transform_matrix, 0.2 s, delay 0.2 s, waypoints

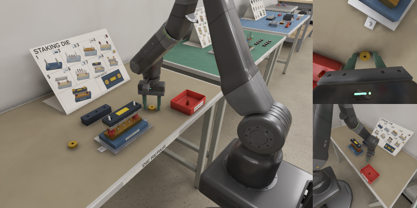R 518 -17 16, -1 0 -100, 82 58 0, 50. Base. Camera -36 546 544, 57 -61 -54, -73 -68 0
matrix: -0.576 0.817 -0.007 0.518 0.817 0.576 0.002 -0.017 0.005 -0.005 -1.000 0.016; gripper: 0.050
base: 0.000 0.000 0.000

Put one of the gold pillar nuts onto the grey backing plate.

matrix: -0.576 0.817 -0.006 0.518 0.817 0.576 0.002 -0.018 0.005 -0.004 -1.000 0.016; gripper: 0.000
